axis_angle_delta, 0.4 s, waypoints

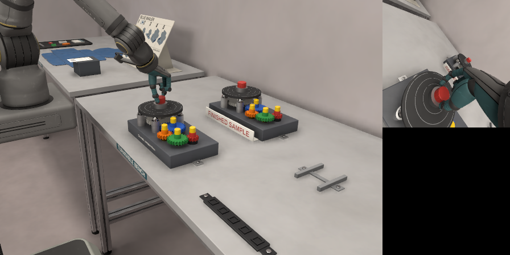R 412 -194 126, 0 0 -100, 98 21 0, 17, tips 1 18 105, 25 58 105, 5 38 58. Base. Camera -37 -1094 457, 48 78 -40, 85 -53 0

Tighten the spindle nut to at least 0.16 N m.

position: 0.0 0.0 0.0; rotation: -0.43 -0.12 0.89 0.2; gripper: 0.0; thumb: 0.6 1.6 -0.1; index: -0.4 -1.6 -0.3; middle: 0.0 0.0 -0.1
base: -0.1 0.0 0.0
